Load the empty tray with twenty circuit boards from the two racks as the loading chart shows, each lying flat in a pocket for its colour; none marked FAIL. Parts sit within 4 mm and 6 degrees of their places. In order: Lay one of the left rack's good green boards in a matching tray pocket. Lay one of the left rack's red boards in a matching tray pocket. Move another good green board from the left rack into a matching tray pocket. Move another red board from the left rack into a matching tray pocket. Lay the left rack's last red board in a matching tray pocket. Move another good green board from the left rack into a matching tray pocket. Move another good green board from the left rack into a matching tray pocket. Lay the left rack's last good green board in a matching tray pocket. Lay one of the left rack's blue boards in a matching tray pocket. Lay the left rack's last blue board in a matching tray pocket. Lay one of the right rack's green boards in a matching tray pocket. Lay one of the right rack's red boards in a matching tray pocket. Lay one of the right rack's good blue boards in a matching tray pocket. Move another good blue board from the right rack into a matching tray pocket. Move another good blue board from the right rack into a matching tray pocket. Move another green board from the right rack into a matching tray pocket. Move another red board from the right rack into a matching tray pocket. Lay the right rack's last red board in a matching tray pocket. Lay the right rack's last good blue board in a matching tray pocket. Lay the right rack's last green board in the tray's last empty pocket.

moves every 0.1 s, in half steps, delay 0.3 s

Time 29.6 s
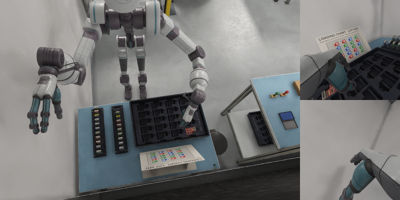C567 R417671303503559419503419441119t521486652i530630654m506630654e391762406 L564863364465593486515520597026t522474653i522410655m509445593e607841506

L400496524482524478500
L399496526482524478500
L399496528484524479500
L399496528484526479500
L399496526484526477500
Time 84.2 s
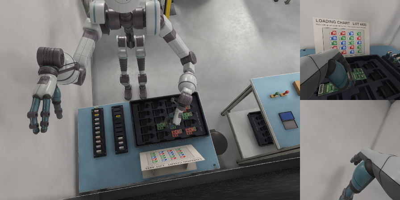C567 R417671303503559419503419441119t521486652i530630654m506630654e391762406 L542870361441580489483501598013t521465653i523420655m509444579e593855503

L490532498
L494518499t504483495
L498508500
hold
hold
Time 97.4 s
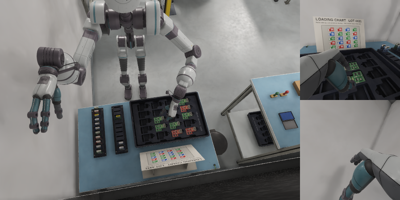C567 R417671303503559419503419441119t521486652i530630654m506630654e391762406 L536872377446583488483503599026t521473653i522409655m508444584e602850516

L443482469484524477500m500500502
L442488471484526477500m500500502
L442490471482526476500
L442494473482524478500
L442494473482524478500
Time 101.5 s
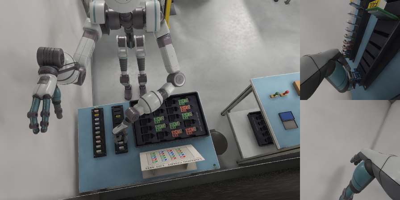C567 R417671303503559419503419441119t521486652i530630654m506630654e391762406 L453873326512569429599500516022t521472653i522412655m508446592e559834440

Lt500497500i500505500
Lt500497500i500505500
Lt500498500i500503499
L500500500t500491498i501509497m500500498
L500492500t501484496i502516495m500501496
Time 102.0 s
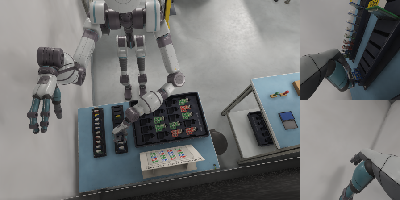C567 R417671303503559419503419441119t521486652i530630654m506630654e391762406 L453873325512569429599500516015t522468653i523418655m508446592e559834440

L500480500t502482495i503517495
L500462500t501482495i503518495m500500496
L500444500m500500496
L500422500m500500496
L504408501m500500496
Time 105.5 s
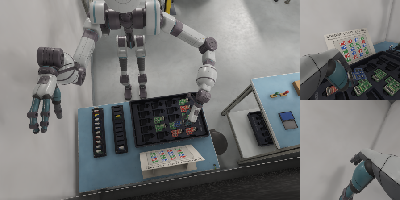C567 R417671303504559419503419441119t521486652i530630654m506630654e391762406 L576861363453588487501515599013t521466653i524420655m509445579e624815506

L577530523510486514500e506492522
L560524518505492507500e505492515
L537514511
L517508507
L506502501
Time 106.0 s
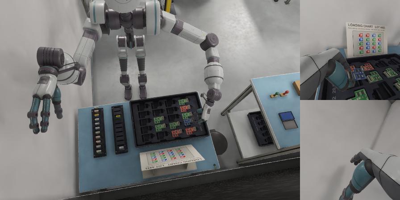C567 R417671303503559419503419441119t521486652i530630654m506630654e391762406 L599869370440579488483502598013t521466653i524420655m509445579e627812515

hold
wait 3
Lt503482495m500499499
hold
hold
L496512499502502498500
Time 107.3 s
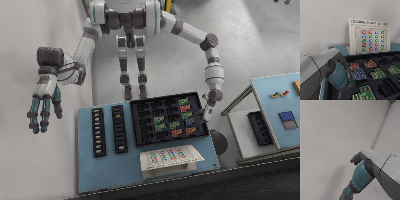C567 R417671303503559419503419441119t521486652i530630654m506630654e391762406 L600874371442581491483499599013t522466653i524420655m509444578e626813514

hold
hold
L500500500
hold
Lt503487497i502513496
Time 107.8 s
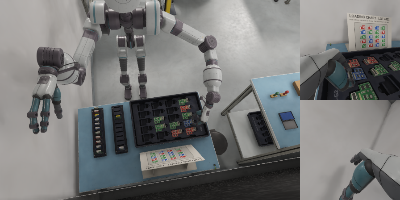C567 R417671303503559419503419441119t521486652i530630654m506630654e391762406 L598880370443582492484499599013t522466653i524420655m509444578e625816513

Lt501496499i501505499
L500502500t499500500i500499500
Lt499501500
Li500499500
L500496500t500501500
L500492500t500503500i499498500
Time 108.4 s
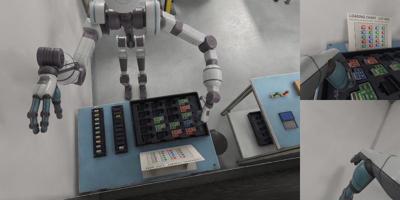C567 R417671303503559419503419441119t521486652i530630654m506630654e391762406 L598880370443582492484499599016t521467653i523418655m509444578e625817513

L500482500t500507500i498492500m500501504
L498470500m500502508
L487448495498504498500t500503500m500501511
L471432490495508495500m500500509
L441440480490514488500m500500503
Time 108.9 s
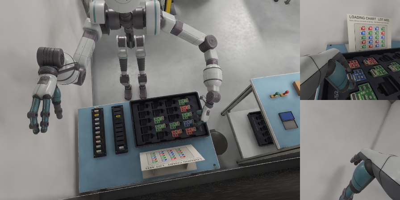C567 R417671303503559419503419441119t521486652i530630654m506630654e391762406 L598877370443582491483499599023t521472653i522413655m509445580e625816513

L413462473485520481500m500500503
L400478467484524477500m500500503e489514463
L402486467482524476500
L404492469482526476500
L402494471482526476500
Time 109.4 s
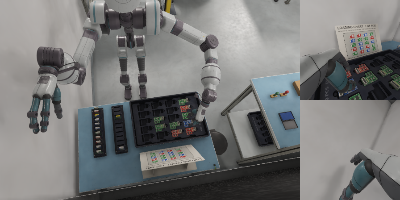C567 R417671303503559419503419441119t521486652i530630654m506630654e391762406 L584864366452587491496508600026t521474653i522410655m509446591e626812510

L402494469482526476500
L402496471482524476500
L402496471480524476500
L402496471480526476500
L402494469482526476500
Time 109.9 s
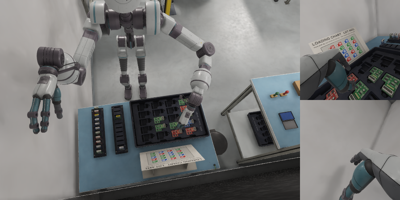C567 R417671303503559419503419441119t521486652i530630654m506630654e391762406 L559863357470594485523522595026t521474653i522410655m509446593e620820499

L402496471482526476500
L401496473482526476500
L404496471482524476500e458514443
L404494471482524476500
L404496471480526476500
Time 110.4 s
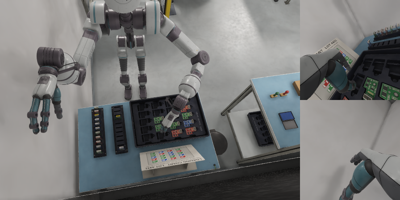C567 R417671303503559419503419441119t521486652i530630654m506630654e391762406 L533862349487596474550529582026t521474653i522410655m509446593e610828484

L403500473482526476500
L404498471482526476500
L404496471482526476500
L403498473482524476500
L403498473482524476500
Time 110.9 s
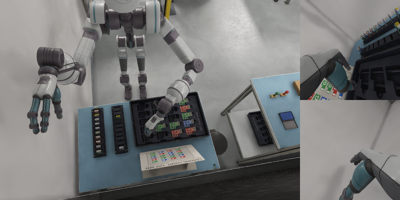C567 R417671303503559419503419441119t521486652i530630654m506630654e391762406 L508861341501592460573527563026t521474653i522410655m509446593e597832469

L406498472480526476500
L406496472480526476500
L406498472482526476500
L406502470482526476500
L406510468482524476500
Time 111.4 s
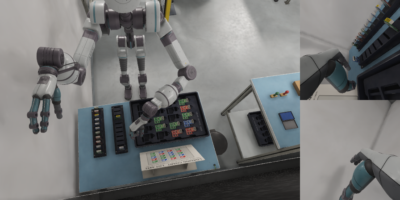C567 R417671303503559419503419441119t521486652i530630654m506630654e391762406 L483860332509582444590517539026t521474653i522410655m509446593e581833453

L413526463485520481500
L427542457490514488500
L458552462495508493500e452500476
L487552473e473504491
L503534484e490504500
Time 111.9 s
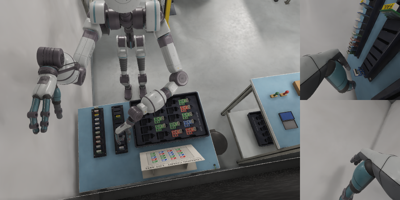C567 R417671303503559419503419441119t521486652i530630654m506630654e391762406 L458863322512570430598502518026t521474653i522410655m509446593e563830439

L505516493e498504502
L502504498e500502502
Le502502502
hold
hold
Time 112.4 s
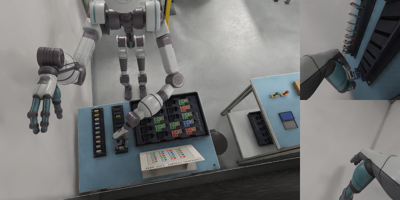C567 R417671303503559419503419441119t521486652i530630654m506630654e391762406 L455872317512569429599500516026t521474653i522410655m509446593e556831436

hold
hold
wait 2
L500502498t500499500i500503500
Lt500495500i501507500
L500502498
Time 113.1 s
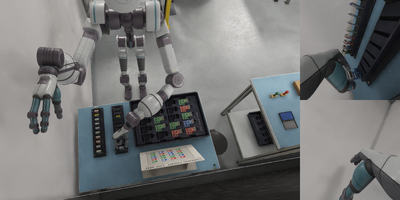C567 R417671303503559419503419441119t521486652i530630654m506630654e391762406 L455872317512569429599500516026t521474653i522410655m509446593e556831436

Lt500496500i501507500
Lt500497500i501506500
Lt500497500i501506500
Lt500496500i500502499
Lt500497499i500506498
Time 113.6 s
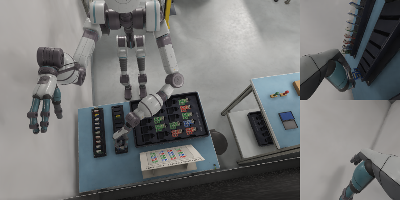C567 R417671303503559419503419441119t521486652i530630654m506630654e391762406 L455873316512569429599500516017t521469653i523417655m509446593e555831436

Lt501490498i502512497m500500497
Lt501483496i503519495m500501496
L502492500t501482495i503519494m500501496
L502480500t502481495i503519494m500500496
L502458500m500500496
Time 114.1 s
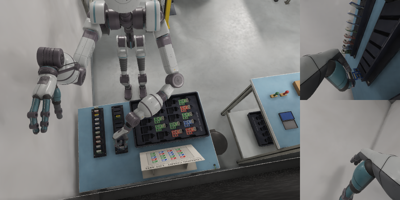C567 R417671303503559419503419441119t521486652i530630654m506630654e391762406 L455873316512569429599500516014t522468653i523421655m509446591e555831436

L502440500i503519494m500500496
L500418500t501482495m500500496
L503406505500498500500
L524404515503494505500m500500496
L548418527510488512500
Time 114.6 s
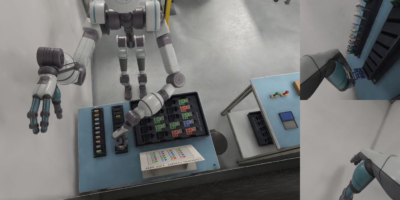C567 R417671303503559419503419441119t521486652i530630654m506630654e391762406 L455862317512569429599500516013t521467653i524421655m509446585e557828435

L567444535515482519500
L574474539516478523500t503482495m500499498e564506539
L578494539517476526500e562516547
L576500539519476526500
L574504539519474526500
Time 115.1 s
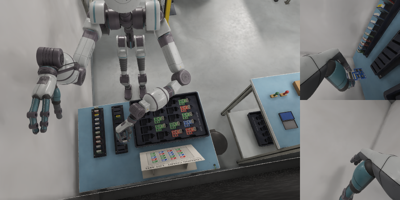C567 R417671303504559419503419441119t521486652i530630654m506630654e391762406 L466842323511575435596509526013t521467653i523421655m509446580e567822436

L574504539518474524500
L576504541518476524500
L576504539517476526500
L576508539517474526500
L576510539518474524500
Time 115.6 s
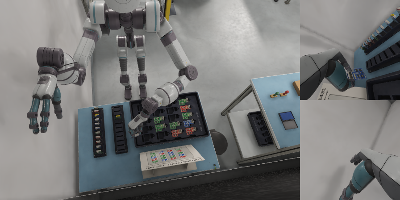C567 R417671303504559419503419441119t521486652i530630654m506630654e391762406 L486843335505587450584524550013t521467653i523421655m509445579e582827449

L576512539520476524500
L574514539519476526500
L574518539517476526500
L574518539518476524500
L576520539518474524500
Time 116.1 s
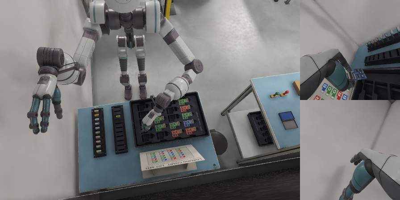C567 R417671303504559419503419441119t521486652i530630654m506630654e391762406 L506845346493594465563531571013t521467653i523421655m509445579e596831466

L576522539518474524500e546490570
L574526541518476524500
L574526539517476526500
L574530539519476526500
L574530539519476526500
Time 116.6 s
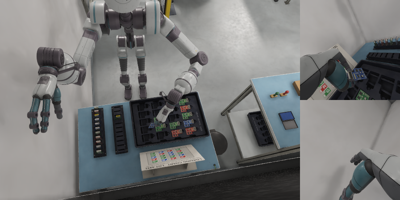C567 R417671303504559419503419441119t521486652i530630654m506630654e391762406 L525850357477595477537530588013t521467653i523421655m509445579e608831484

L572530538518476524500
L572532540518476524500
L572532538518474524500
L574534539517474526500
L574538541517476526500
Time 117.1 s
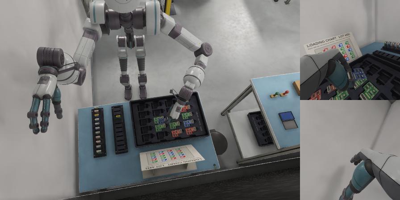C567 R417671303504559419503419441119t521486652i530630654m506630654e391762406 L544858368459590486510520597013t521467653i523421655m509445579e617826503

L573538543518478524500
L566534537513484517500
L555528531507490507500
L535518521504496503500
L517508509
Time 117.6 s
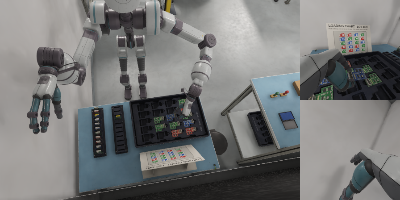C567 R417671303504559419503419441119t521486652i530630654m506630654e391762406 L563867379442581488485504599013t521467653i523421655m509445579e625818519

L506504503
hold
L500500500
hold
hold
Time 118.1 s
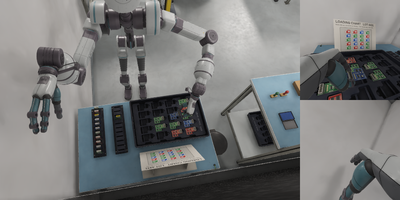C567 R417671303503559419503419441119t521486652i530630654m506630654e391762406 L569870383440579488483501598013t521467653i523421655m509445579e627813525

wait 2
L496512497502502498500t504482495m500499500
L491526494505504497500
L487536493505506497500
L487540495505506497500
L491532496
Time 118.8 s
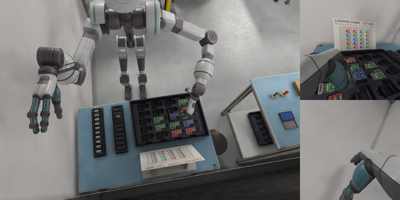C567 R417671303503559419503419441119t521486652i530630654m506630654e391762406 L569872382441580490484500599014t522467653i523421655m509445579e627814524

L492518498
hold
hold
L502500500
hold
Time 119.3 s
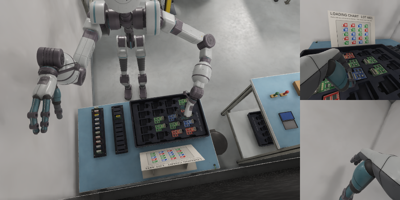C567 R417671303503559419503419441119t521486652i530630654m506630654e391762406 L566880381442581494487498599014t522467653i523421655m509444579e624821521

hold
hold
Lt501491498i502510498
L500502500t500501500i500501500
Li500499500
hold
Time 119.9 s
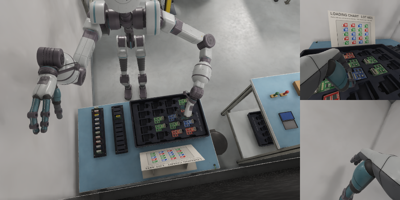C567 R417671303503559419503419441119t521486652i530630654m506630654e391762406 L566880381442581494487498599014t522467653i523421655m509444579e624821521

L500498500t501500500i500499500
L500492500
L500482500t500505500i499495500m500500501
L498470502t499508500i498490499m500501506
L485448501498500498500m500500507
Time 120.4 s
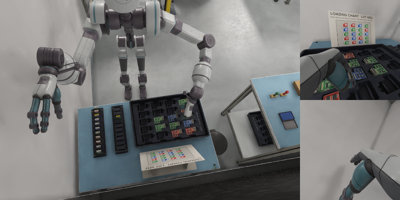C567 R417671303503559419503419441119t521486652i530630654m506630654e391762406 L566880381442581494487498599017t522469653i523419655m509444579e624821521

L467434504495502495500t499502500i499496499m500500507
L435440508490504488500t500499500m500500507
L404460512487506481500t500498500i500501500m500501506
L385478515484508475500
L381488514483510472500m500500502
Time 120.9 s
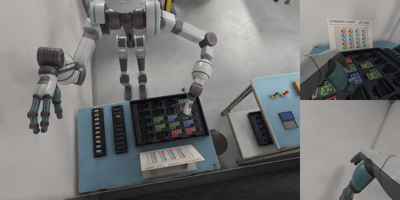C567 R417671303503559419503419441119t521486652i530630654m506630654e391762406 L562868382445583492487501599028t522476653i522410654m509445587e626816521

L381492514485512473500
L381492514485512473500
L381494514485512471500
L381496516485514471500
L381494514488518469500e437558437
